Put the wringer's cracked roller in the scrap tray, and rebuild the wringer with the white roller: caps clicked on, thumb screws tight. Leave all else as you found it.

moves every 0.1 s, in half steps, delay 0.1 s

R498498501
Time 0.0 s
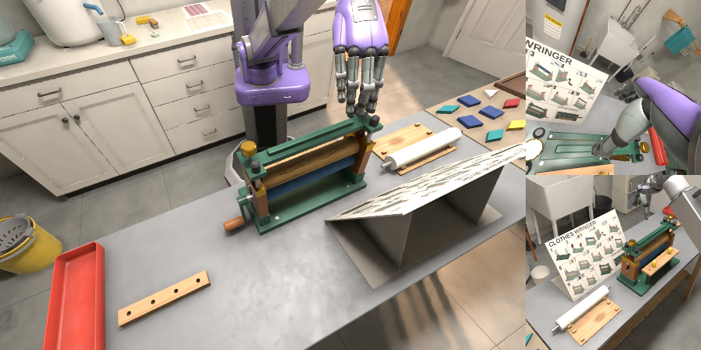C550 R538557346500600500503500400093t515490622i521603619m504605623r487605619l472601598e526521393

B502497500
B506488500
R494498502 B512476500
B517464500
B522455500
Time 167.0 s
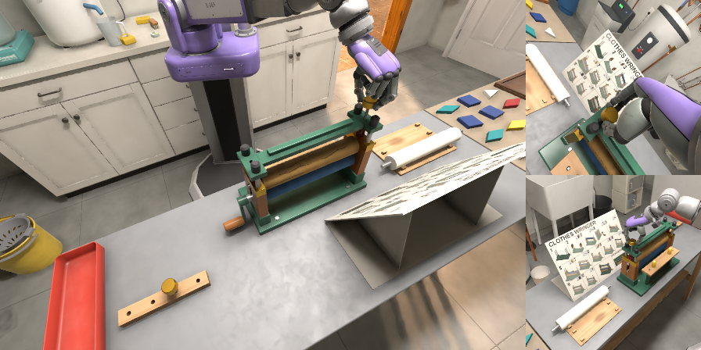C550 R555578368500600500576500435024t515527621i525566623m506566623r492529564l483531557e514532402

R495496504502460499500
R497496503502458499500t501518494i498487497m499490496
R496496501502458499500t502521492i498485496m499488495
R496498501502458499500t503522492i498484496m500487495
R498496501502458499500
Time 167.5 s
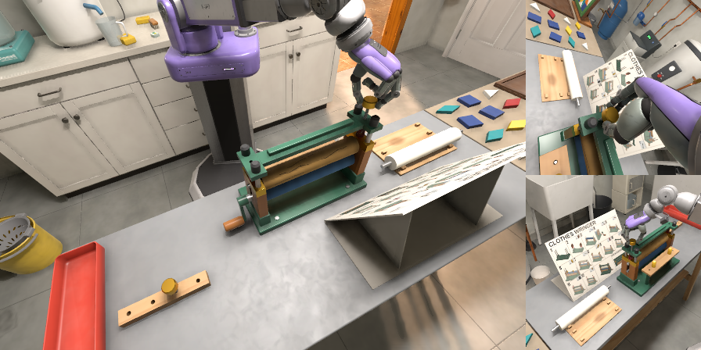C550 R555578369500600499594500466024t514527621i524566623m506567623r492529564l483531557e511532394

R498496501500458500500t503523491m500487495
R497496503500460500500
R497496503501460502500t502522492i497486496m499489496
R499496503503458501500
R498494501502460499500t503520493
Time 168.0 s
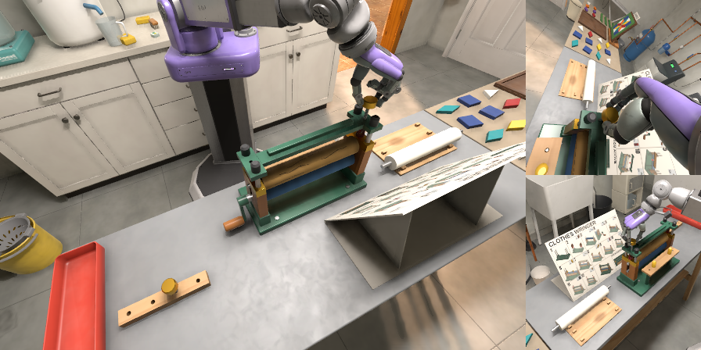C550 R555578369500600499600500503024t514527621i524565623m506566623r492529564l483531557e512532384

R496496501502468499500t502519493i498487496m500490496
R496496501500476500500i498487497
Rm500491497
Rt502521492i498486496m500490496
hold
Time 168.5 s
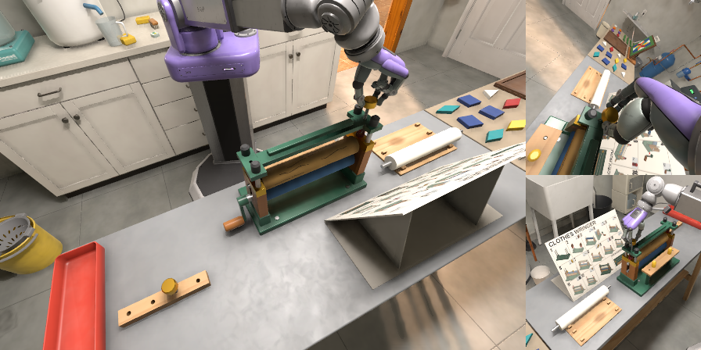C550 R555578369500600500596500528024t515527621i524565623m506566623r492529564l483531557e514531377

Rt502520493
Rt501515495i498490498m500492497r500500499
Rt500505499i499497500m500497500
Rt500499500i499500500m500501500r499500500l499500500
Ri500500499r499500500l499500500
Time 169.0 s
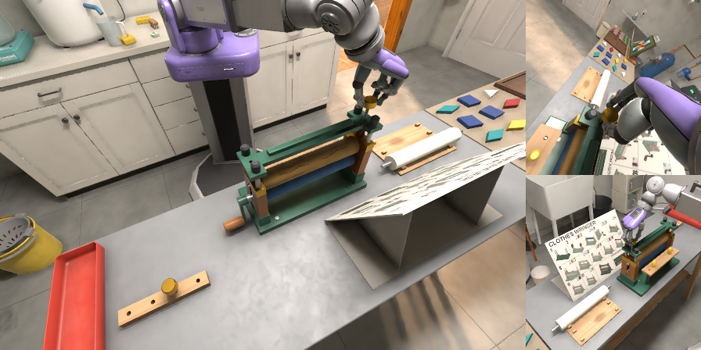C550 R555578369500600500596500528026t514526621i524566623m506567623r492529564l483531557e514531377

Rt500499500i500500499r500500499l501500500
Ri500501500m500501500r501500500l501500500
Rt500497500i500503501m500503500
Rt500494500i500508500m500507500r500500503l500500502
Rt501492500i500509500m500509500l500500508
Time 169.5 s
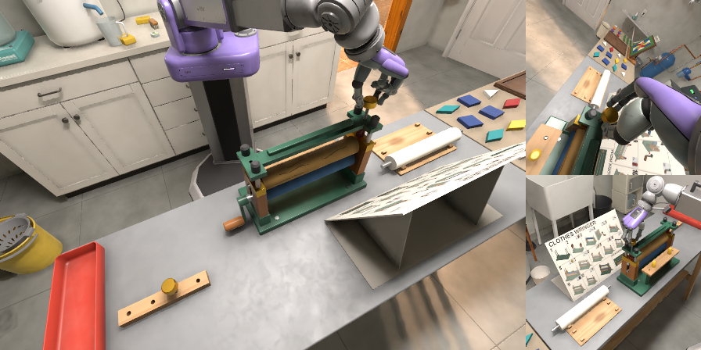C550 R555577369500600500596500528032t514523622i525570623m506570623r492529564l483531556e514531377

Rt501495501r499501509l500501510
Ri499503500l500500506
hold
Rr500501503l500501502
Rr500501503l500501502
Rr500501503l500501505
hold
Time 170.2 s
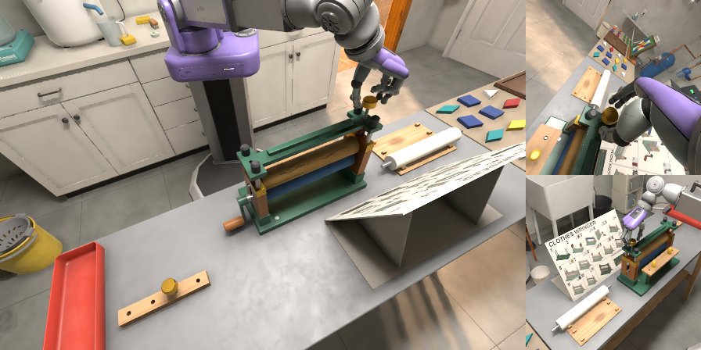C550 R555578369500600500596500528046t515517623i524578623m506578623r492530576l482532566e514531377

hold
R498498501500506500500
R498498501500516500500
R499500503500526500500
R499500503500536500500
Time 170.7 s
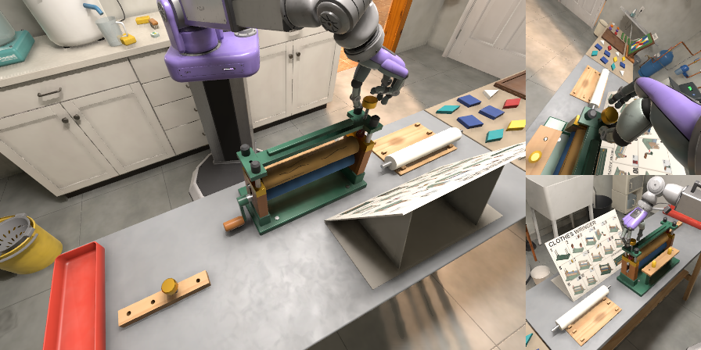C550 R555578368500600500597500523046t515517623i524578623m506578623r492531578l482532570e513531378

R498498501500550500500
R496498501500564500500
R496498501499570498500
R497496503497570499500
R498496501498570501500
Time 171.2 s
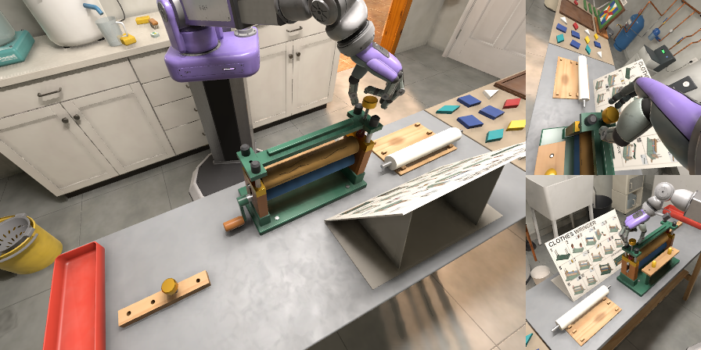C550 R555578369500600501597500476046t515517623i524578623m506578623r492531578l482532570e511532390

R498496501498572501500
R498498501498572501500
R499498503498572501500
R499498503498572501500
R498498501498570501500
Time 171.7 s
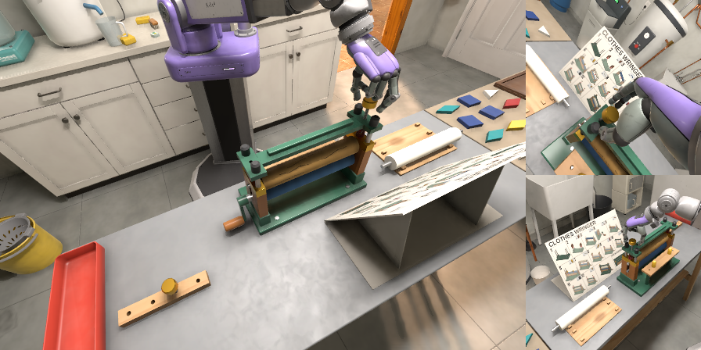C550 R555578369500600501559500419046t515517623i524578623m506578623r492531578l482532570e518532406

R498498501498570501500
R498498501498570501500
R498496501499572503500
R498498501501572502500
R500498500501572502500
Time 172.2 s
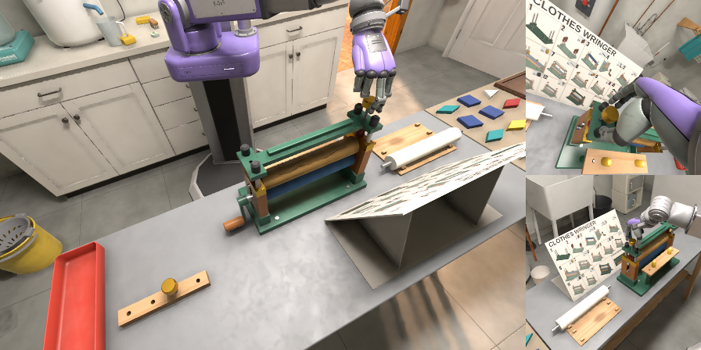C550 R555578369501600500507500400046t515517623i524578623m506578623r492531578l482532570e529532411

R500498500501572502500
R498498501501572502500
R496498501501570502500
R498498501501572502500
R498498501501570502500
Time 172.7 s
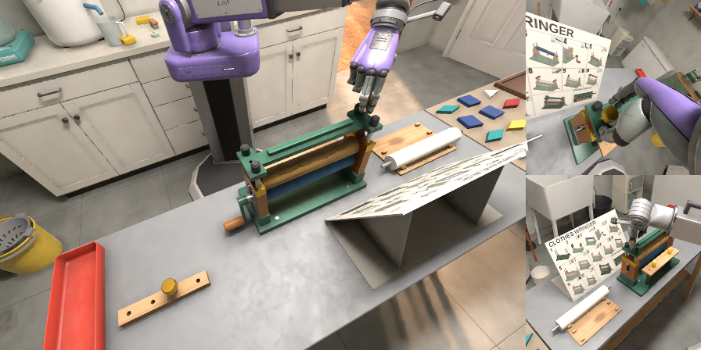C550 R555578369501600500441500419046t515517623i524578623m506578623r492531578l482532570e549531407

R498498501501558502500
R497498499501546502500
R497498499501534502500
R497498499501524502500
R498498501502512499500
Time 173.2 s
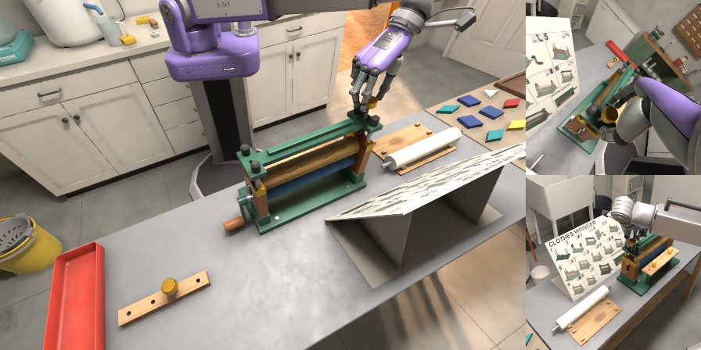C550 R555578369500600499414500449046t515517623i524578623m506578623r492531578l482532570e556531400

R498498501502504499500
hold
hold
Rt500504500i500495500m500496500
Rt500507500i500492500m500493500
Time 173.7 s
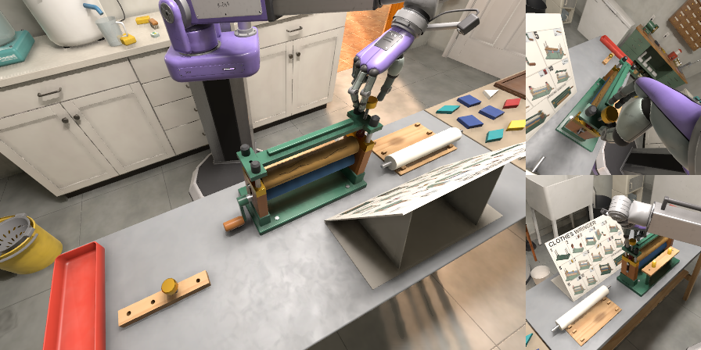C550 R555578369500600500411500454046t515517623i524578623m506578623r492531578l482532570e557531399

Rt500510500i500493500m500490500
Rt500510500i500493500m500494500
Rt500505500i500494500m500494500
Rt500501499i500497500m500499500
Rt501515494i499491498m500492497r500500498l501500499
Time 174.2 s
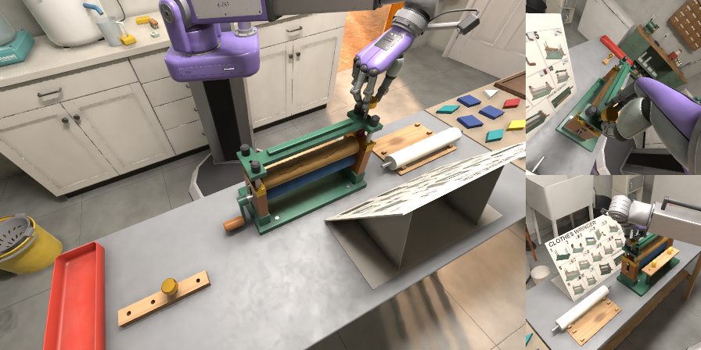C550 R555578369500600500411500454027t515526623i524569624m506568623r492531578l482532570e557531399

Rt503528488i498485496m500486494r500499496l501499497
Rt503526489i498485496m500487495r500499496l502499496
Rt503525490i498484496m500487495r500499496l502499496
Rr500499496l502500496
Rr500499496l501499496
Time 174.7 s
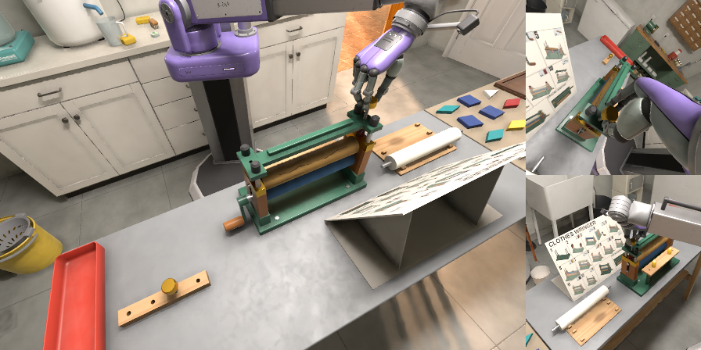C550 R555578369500600500411500454024t515528622i524567623m506567623r492530574l484531565e557531399

Rt502523492i498486497m499488496r500499496l501499496
Rt502521492m499489496r500499496l500500497
Rt502520493i498487497r500499496
Rt502518494i498488497m500491497r500499496l500501498
Rt502517494i498489497m500492497r500499496
Rt502516495i498490498r500500496l500501498
Rt502517495i498489498
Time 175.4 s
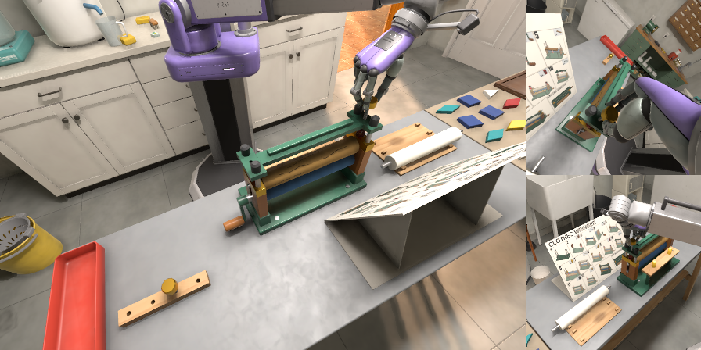C550 R555578369500600500411500454024t515528622i524568623m506567623r492528566l483531557e557531399

Rt503520493i498487497m500490496
R498496501500498500500r500501498
R497496499500492500500m500491497
R497496499500484500500i498488497
R497496499500472500500
R498496501500464500500
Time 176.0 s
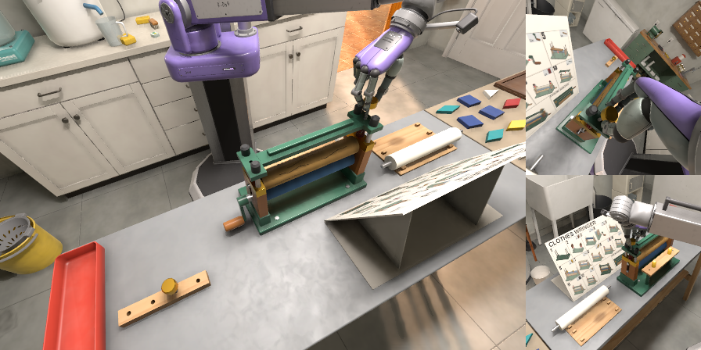C550 R555578368500600500415500447024t516528622i524567623m506566623r492529564l483531556e556531400

R496496501499460498500
R498496501497458499500
R498494501498458501500t501521492i498487497m500491496
R498494501500460500500
R498496501499460498500
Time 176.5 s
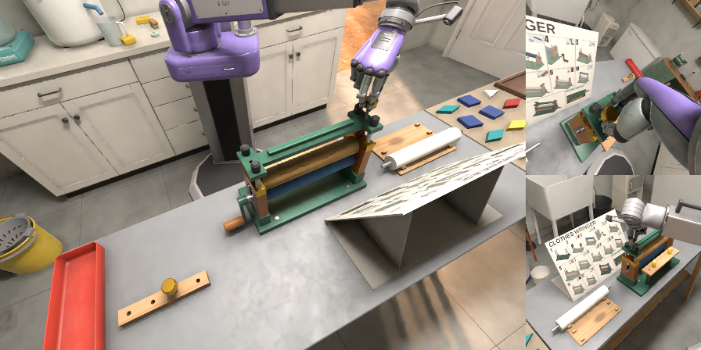C550 R555578368499600500439500420024t516528622i524567623m506566623r492529564l483531556e549531406

R497496503499458498500
R497496503500458500500t501523492i498486497m500490497
R496496501500460500500i498485497
R496498501499460498500
R496498501499458498500t501521493i499486497
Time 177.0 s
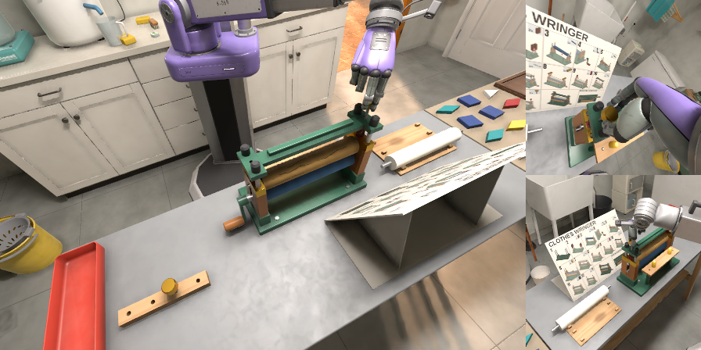C550 R555578369499600500472500404024t516528622i523567623m506566623r492529564l483531556e540531410

R498496501500458500500t501519494i499488497m500492497
R498496501500460500500t500516495i499489498
R498496501499460498500t500515496i498490498m501494498
R498496501499460498500t500514496i498491498
R498496501499458498500t501513496
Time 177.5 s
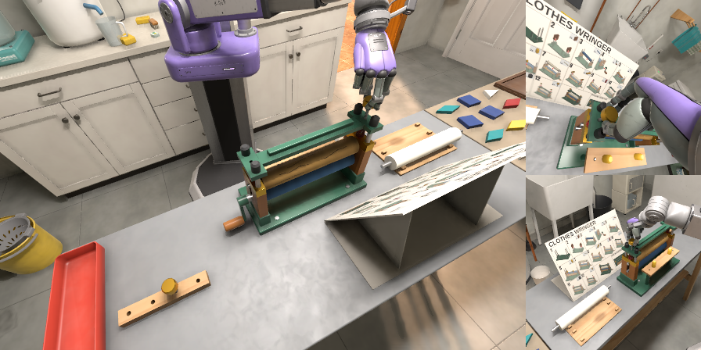C550 R555577368500600500508500400024t515527622i524567623m506567623r492529564l483531556e530532411

R498496501500458500500i499492498m500495498
R498496501500460500500t501512496
R498496501501460497500t501514496i499491498m500494498
R499496503501460497500t501518494i498489498m500492497
R499496503499458498500t502521493i498488498m500491497
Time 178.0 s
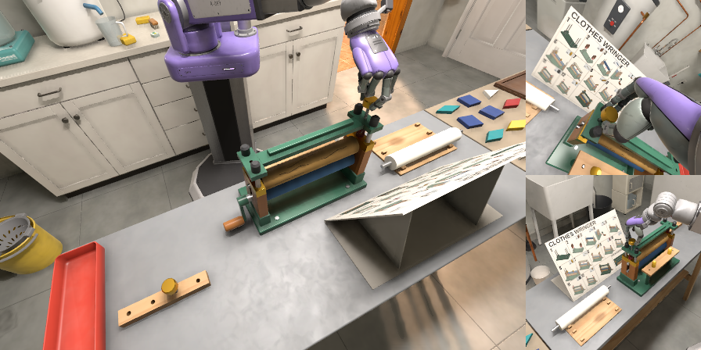C550 R555577368500600500544500410025t515527622i524567623m506567623r492529564l483531556e521532408

R497496503500458500500
R496496501500460500500t503520493i498488497
R498496501500460500500t502518494i498489497m500492497
R498496501500458500500t502516495i498490497m500493497
R498496501502458499500t502515496i499491498m500494498
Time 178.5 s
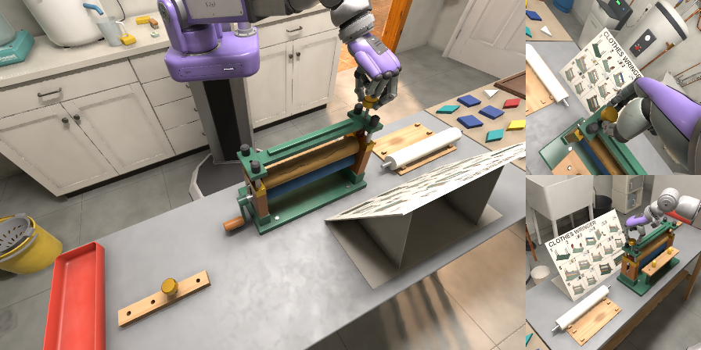C550 R555577368499600500573500432024t515527622i524567623m506567623r492529564l483531556e515532403

R498496501501460497500t502518495i499489498m500493498
R496494501501460497500t502521493i498488498m500491497
R497494503500460500500
R499496503500458500500t502518494i498489497m500492497
R499496503500458500500t502515495i499490497m500493497
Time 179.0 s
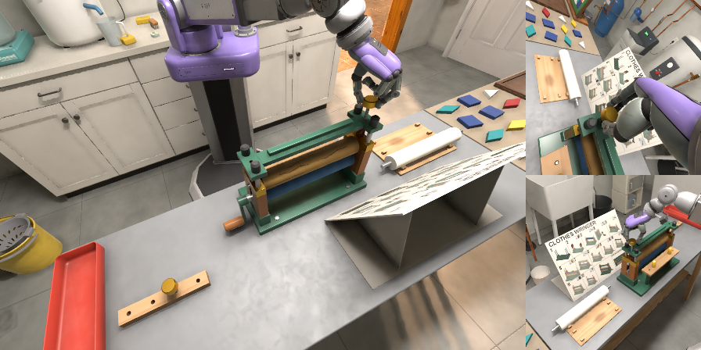C550 R555577368500600500593500463024t515527622i524567623m506567623r492529564l483531556e511531395

R499494503502458499500t501513496i499491498m500494498
R498496501502460499500
R498496501500460500500t502519494i498489498m500492497
R497496503500460500500
R497496503500458500500t502518494
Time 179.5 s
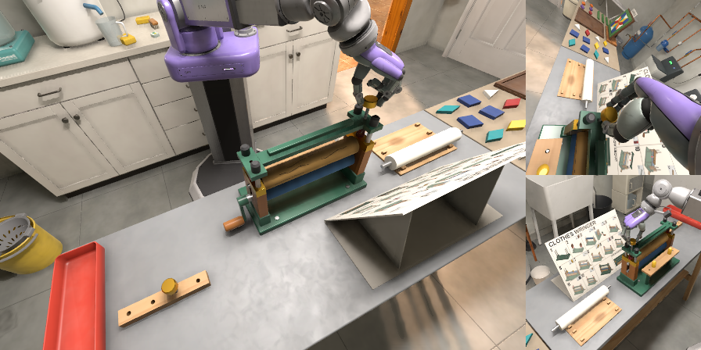C550 R555577368500600500600500503024t515527622i524567623m506566623r492529564l483531556e512531384

R496496501502460499500t502517495i499490498m500493498
R496496501502468499500t503516495
R496496501500476500500t503515495i499491498m500493498
Rt502514496m500494498
R497496503500496500500t502513496
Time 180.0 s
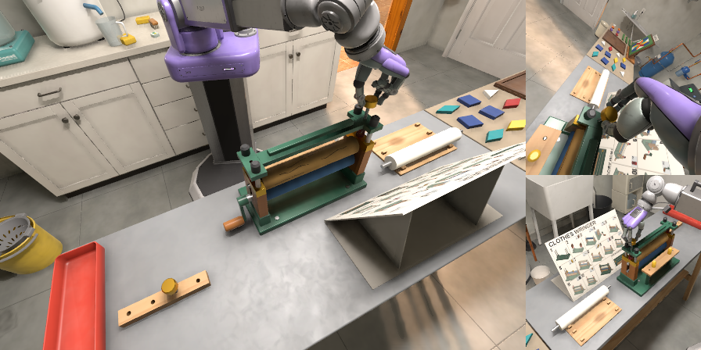C550 R555577368500600500596500528025t516527622i524567623m507567623r492529564l483531556e514531377

hold
Rt502514496
Rt501511497i499493499m500495498
Rt500504499i499498499m500498499
Rt500499500i500501500m500501500r500500501
Rr500500501
Rt500499500m500501500r500500499
Rt500499500i500501500r500500499
